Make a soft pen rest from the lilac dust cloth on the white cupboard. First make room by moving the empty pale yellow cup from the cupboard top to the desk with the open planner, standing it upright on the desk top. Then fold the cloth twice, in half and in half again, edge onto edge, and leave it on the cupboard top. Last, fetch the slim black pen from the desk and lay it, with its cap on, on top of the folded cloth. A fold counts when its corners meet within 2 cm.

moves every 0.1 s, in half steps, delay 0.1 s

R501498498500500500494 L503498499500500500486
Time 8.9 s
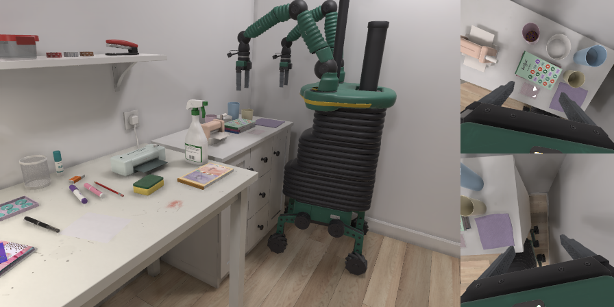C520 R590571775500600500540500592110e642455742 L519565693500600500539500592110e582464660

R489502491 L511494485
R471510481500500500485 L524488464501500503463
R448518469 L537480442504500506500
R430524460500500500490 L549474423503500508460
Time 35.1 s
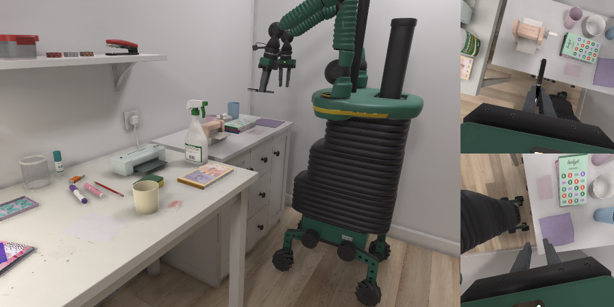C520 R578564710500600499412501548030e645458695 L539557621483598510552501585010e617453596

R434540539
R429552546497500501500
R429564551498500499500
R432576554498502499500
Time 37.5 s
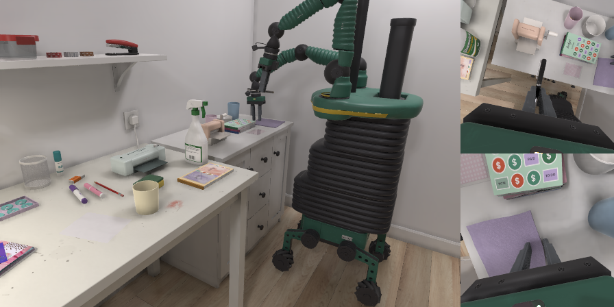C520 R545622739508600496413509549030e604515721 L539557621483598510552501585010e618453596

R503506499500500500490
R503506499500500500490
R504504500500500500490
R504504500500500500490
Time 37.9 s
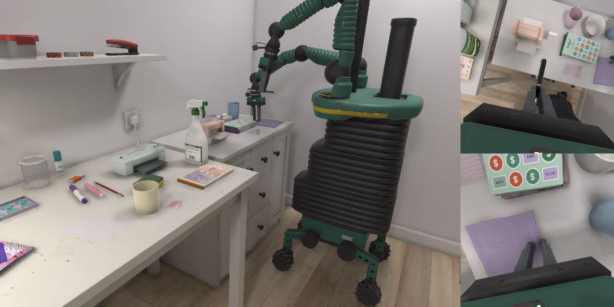C520 R544623739507600496413508549021e604516721 L539557621483598510552501585010e618453596

R503504499500500500492
R503506499500500500495
hold
hold
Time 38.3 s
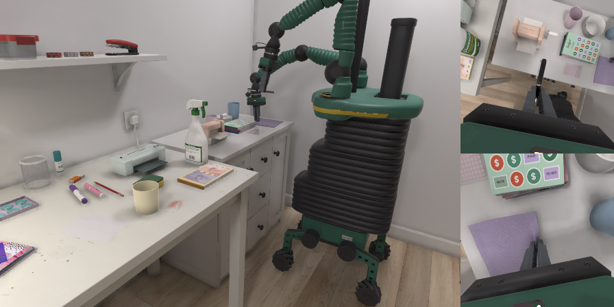C520 R545623739507600496413508549006e604516721 L539557621483598510552501585010e618453596

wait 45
Re492502488
Re484500476
Re483500473
R503498499503500503500
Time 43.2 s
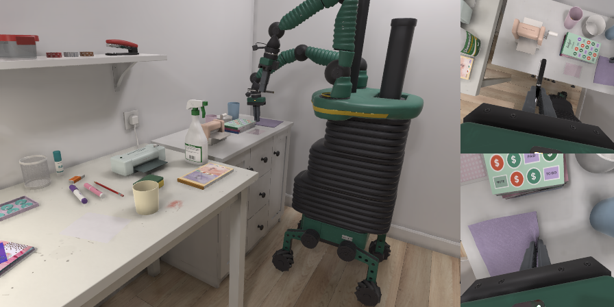C520 R545623739507600496413508549006e603515718 L539557621483598510552501585010e618453596

R505482498507500514500e508440482
R511464494512500522490e524404480
R524454488517500527500
R536456481516500528500
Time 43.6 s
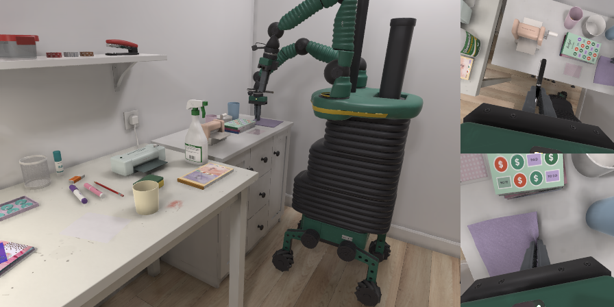C520 R545620739498600501413498549005e605504714 L539557621483598510552501585010e618453596

R543464475516500528500
R548474473516500528500
R551482471515500526500
R552488470515500526500
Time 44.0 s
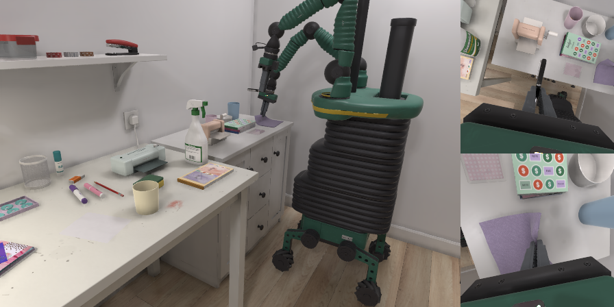C520 R554612734477596513416473547005e613484707 L539557621483598510552501585010e618453596

R552494468515500526500
R552500470515500526500
R551508471517500527500
R548514474518500529500e463532465
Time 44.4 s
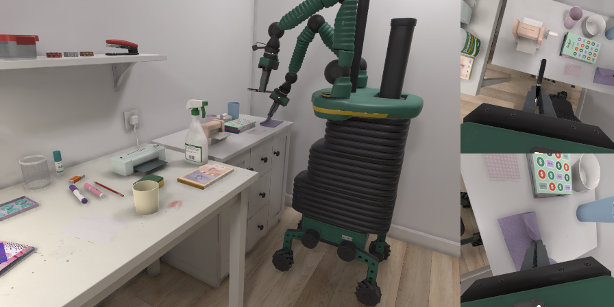C520 R565611728459588523423453544004e614478695 L539557621483598510552501585010e618453596

R539520479517500531500
R530522484518500529500
R521524491516500528500
R513520495514500523500
